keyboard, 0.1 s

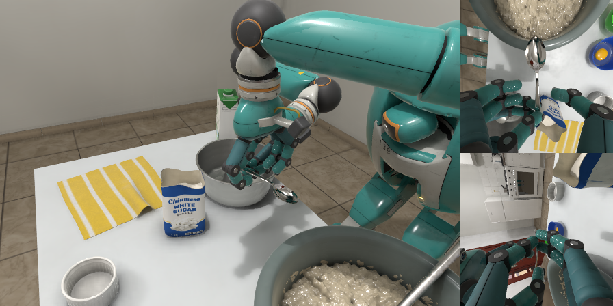R 42 301 437, -70 34 -63, 25 94 23, 0, tips 0 -5 145, 12 7 147, -12 7 146. L 69 303 402, 12 99 -4, -76 7 -64, 41, tips 0 30 130, 12 -28 130, -12 -28 131. Camera 531, 3 54 84, 100 -6 0

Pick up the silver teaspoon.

L> a1 r9
